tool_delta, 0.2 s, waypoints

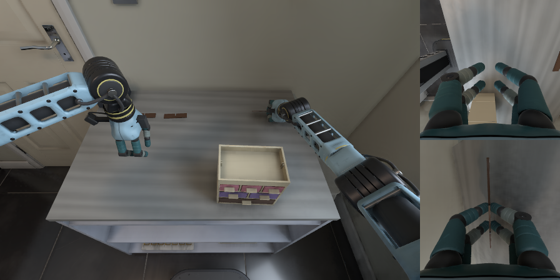R 266 598 605, 0 71 70, 0 70 -71, 0, tips 19 -7 131, 19 6 130, -19 7 131, -19 -7 131. L -195 453 316, 0 100 0, 4 0 100, 16, tips 19 16 131, 19 -16 131, -19 -16 131, -19 16 131. Base. Head 0 53. Camera 630, 0 80 60, 100 0 0

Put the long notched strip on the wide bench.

R498502504500500500500t500510495i500483491m500482491r500517491 L500500500500500500501t500500500i500500500m500500500 B500500500
